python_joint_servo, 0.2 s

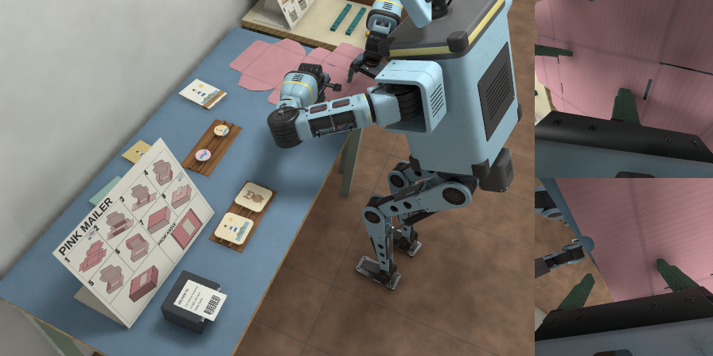R joints 118 29 -117 133 -113 72 19, 331 -105 810, 9 0 -100, 100 0 9, 110. L joints 95 41 -89 115 -103 55 -107, 422 52 817, 1 -51 -86, 0 86 -51, 0. Torso joints 405. Base. Camera -248 1306 2041, 38 -51 -77, -81 -59 0
right.servo_j([2.061, 0.499, -2.043, 2.317, -1.975, 1.249, 0.329])
right.gripper.move(0.110)
left.servo_j([1.654, 0.709, -1.561, 2.012, -1.799, 0.964, -1.872])
left.gripper.move(0.000)
torso.move(0.405)
base.move(0.000, 0.000, 0.000)

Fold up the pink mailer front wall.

right.servo_j([2.052, 0.498, -2.045, 2.327, -1.971, 1.248, 0.335])
left.servo_j([1.644, 0.708, -1.570, 2.016, -1.806, 0.964, -1.866])
